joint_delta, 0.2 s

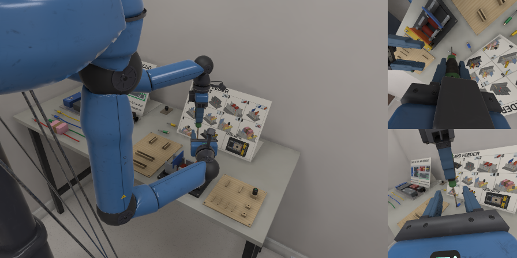R joints 21 -11 99 85 -55 91, 530 -190 222, 82 57 -9, 57 -82 0, 50. L joints -34 53 44 0 -99 159, 600 -139 248, -1 1 -100, 82 57 -1, 31. Torso joints 838. Base. Camera -264 -581 855, 73 39 -57, 50 -86 5

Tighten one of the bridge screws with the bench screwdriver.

R502498500502498498500 L500500501500500500469 B500500500
